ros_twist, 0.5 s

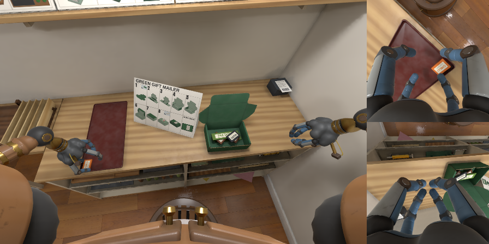R 485 -562 195, 22 28 -93, 56 75 36, 18, tips 0 -19 179, 18 0 178, 0 19 178, -19 0 179. L 391 514 78, 1 -22 -97, -100 -6 0, 90, tips 0 55 179, 55 0 179, 0 -55 179, -55 0 179. Base. Head 1 57. Camera 103 1 923, 54 1 -84, 2 -100 0

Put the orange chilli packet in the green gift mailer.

right_twist: {linear: {x: 0.000, y: 0.000, z: 0.000}, angular: {x: 0.00, y: 0.00, z: 0.00}}
right_gripper: {position: 0.019}
right_thumb: {thumb_x: 0.000, thumb_y: 0.000, thumb_z: 0.000}
right_index: {index_x: 0.000, index_y: 0.000, index_z: 0.000}
right_middle: {middle_x: 0.000, middle_y: 0.000, middle_z: 0.000}
right_ring: {ring_x: 0.000, ring_y: 0.000, ring_z: 0.000}
left_twist: {linear: {x: -0.002, y: -0.002, z: -0.064}, angular: {x: 0.00, y: 0.00, z: 0.10}}
left_gripper: {position: 0.091}
left_thumb: {thumb_x: 0.000, thumb_y: 0.000, thumb_z: 0.000}
left_index: {index_x: 0.000, index_y: 0.000, index_z: 0.000}
left_middle: {middle_x: 0.000, middle_y: 0.000, middle_z: 0.000}
left_ring: {ring_x: 0.000, ring_y: 0.000, ring_z: 0.000}
cmd_vel: {linear: {x: 0.000, y: 0.000}, angular: {z: 0.000}}
head: {pan: 0.00, tilt: 0.00}
